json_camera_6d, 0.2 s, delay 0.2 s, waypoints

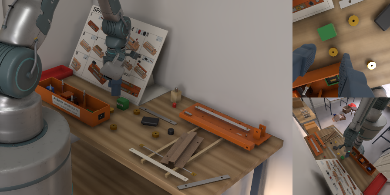R -109 -20 1734, -4 88 47, 22 47 -86, 46. Base. Camera 895, 4 -88 -47
{"arm": {"position": [-0.109, -0.020, 1.734], "rotation": [0.976, -0.065, 0.210, 0.216, 0.469, -0.857], "gripper": 0.046}, "base": [0.000, 0.000, 0.000]}

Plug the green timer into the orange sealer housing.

{"arm": {"position": [-0.087, -0.023, 1.754], "rotation": [0.875, -0.200, 0.441, 0.483, 0.426, -0.765], "gripper": 0.046}, "base": [0.000, 0.000, 0.000]}
